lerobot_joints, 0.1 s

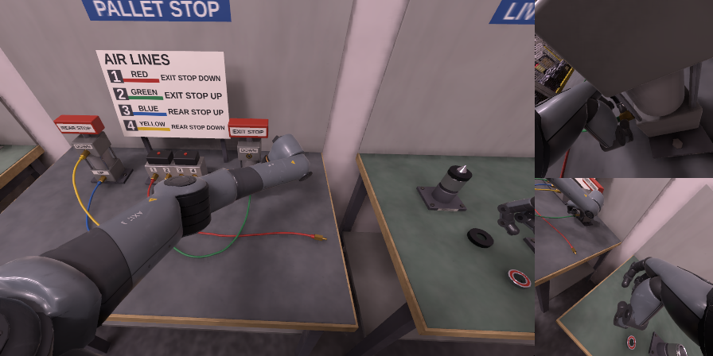R joints 6 39 28 138 66 -109 0, 432 -346 270, 0 1 -100, 90 44 1, 15, tips 17 24 108, 26 68 109, 6 44 75, -13 40 67. L joints 64 18 -69 44 50 -107 158, 654 211 25, 10 9 -99, 46 -89 -3, 3, tips 19 -31 107, 25 -57 109, 6 -45 63, -14 -43 56. Torso joints 708. Base. Head 14 44. Camera 130 20 617, 70 17 -69, 24 -97 0
{"right_j1.pos": 5.6, "right_j2.pos": 38.8, "right_j3.pos": 28.0, "right_j4.pos": 138.2, "right_j5.pos": 65.8, "right_j6.pos": -108.6, "right_j7.pos": -0.4, "right_grip.pos": 16, "right_thumb_x.pos": 17.3, "right_thumb_y.pos": 24.4, "right_thumb_z.pos": 107.7, "right_index_x.pos": 25.9, "right_index_y.pos": 68.4, "right_index_z.pos": 108.9, "right_middle_x.pos": 5.6, "right_middle_y.pos": 43.6, "right_middle_z.pos": 74.9, "right_ring_x.pos": -13.1, "right_ring_y.pos": 40.1, "right_ring_z.pos": 66.8, "left_j1.pos": 64.3, "left_j2.pos": 17.6, "left_j3.pos": -69.5, "left_j4.pos": 44.0, "left_j5.pos": 49.6, "left_j6.pos": -106.7, "left_j7.pos": 157.5, "left_grip.pos": 3, "left_thumb_x.pos": 18.8, "left_thumb_y.pos": -31.2, "left_thumb_z.pos": 107.5, "left_index_x.pos": 24.8, "left_index_y.pos": -56.8, "left_index_z.pos": 108.8, "left_middle_x.pos": 5.6, "left_middle_y.pos": -45.1, "left_middle_z.pos": 63.2, "left_ring_x.pos": -13.6, "left_ring_y.pos": -43.1, "left_ring_z.pos": 56.3, "t1.pos": 708.3, "forward.pos": 0.0, "left.pos": 0.0, "turn_left.pos": 0.0, "pan.pos": 13.9, "tilt.pos": 43.9}

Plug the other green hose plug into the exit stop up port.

{"right_j1.pos": 5.6, "right_j2.pos": 38.8, "right_j3.pos": 28.0, "right_j4.pos": 138.2, "right_j5.pos": 65.8, "right_j6.pos": -108.6, "right_j7.pos": -0.3, "right_grip.pos": 16, "right_thumb_x.pos": 17.3, "right_thumb_y.pos": 24.2, "right_thumb_z.pos": 107.7, "right_index_x.pos": 25.8, "right_index_y.pos": 68.5, "right_index_z.pos": 108.9, "right_middle_x.pos": 5.6, "right_middle_y.pos": 43.6, "right_middle_z.pos": 75.0, "right_ring_x.pos": -13.2, "right_ring_y.pos": 40.1, "right_ring_z.pos": 67.1, "left_j1.pos": 64.4, "left_j2.pos": 17.3, "left_j3.pos": -69.6, "left_j4.pos": 43.4, "left_j5.pos": 49.6, "left_j6.pos": -106.5, "left_j7.pos": 157.4, "left_grip.pos": 0, "left_thumb_x.pos": 20.8, "left_thumb_y.pos": -38.0, "left_thumb_z.pos": 104.6, "left_index_x.pos": 23.8, "left_index_y.pos": -49.9, "left_index_z.pos": 104.8, "left_middle_x.pos": 5.6, "left_middle_y.pos": -45.1, "left_middle_z.pos": 63.1, "left_ring_x.pos": -13.5, "left_ring_y.pos": -43.2, "left_ring_z.pos": 56.4, "t1.pos": 708.4, "forward.pos": 0.1, "left.pos": 0.0, "turn_left.pos": 0.0, "pan.pos": 13.8, "tilt.pos": 43.9}
